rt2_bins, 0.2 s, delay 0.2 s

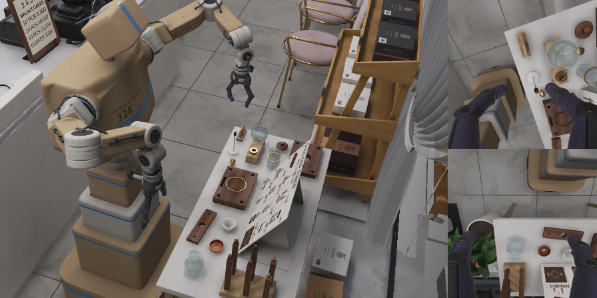R 324 -298 245, 0 1 -100, 0 100 1, 126, tips 0 -74 146, 0 74 147. L 375 401 225, -1 -1 -100, 97 -22 -1, 54, tips 0 41 146, 0 -30 147. Base. Camera 854 -1280 1483, -23 72 -66, 94 34 5

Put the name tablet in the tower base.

0 128 117 124 128 128 128 0 128 128 128 128 128 128 131 137 93 128 129 141 201 128 122 128 128 131 128 128 128 128
